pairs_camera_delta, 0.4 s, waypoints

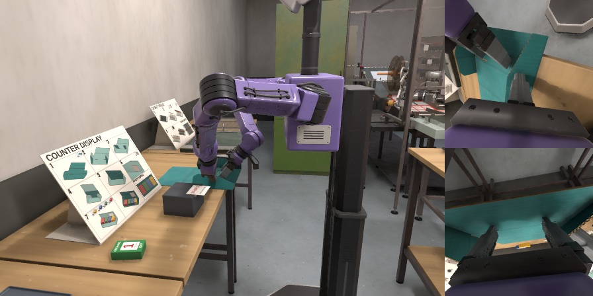R -1 116 1341, -63 72 30, -15 27 -95, 93. L -39 125 1236, 11 63 77, -17 77 -61, 0. Base. Camera 1374, -3 -96 -27

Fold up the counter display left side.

R: position x=+0 y=+9 z=+2 rotation rx=-0.2 ry=+0.2 rz=-1.1 | L: position x=-10 y=-4 z=-35 rotation rx=-0.4 ry=-0.4 rz=-0.3 | base forward=+0 left=+0 turn_left=+0.0
